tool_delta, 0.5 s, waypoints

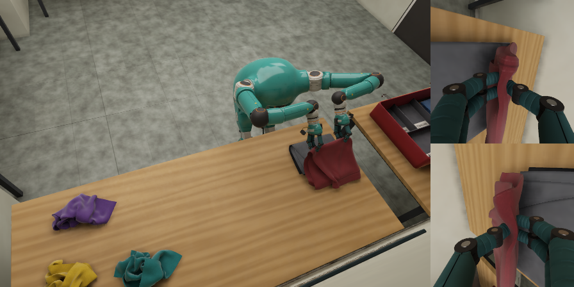R 644 1189 776, 28 69 -66, -28 72 64, 3, tips 0 4 142, 12 24 145, -12 24 145. L 808 1188 847, 28 69 -66, 27 -72 -64, 2, tips 0 9 143, 12 -10 145, -12 -9 145. Base. Camera 2130, 7 83 55, 100 -8 0

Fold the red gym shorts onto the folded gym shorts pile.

R498535494501500500497t500521485i500481494m500481493 L501478496499500500498t500478488i500519491m500518491 B500500500
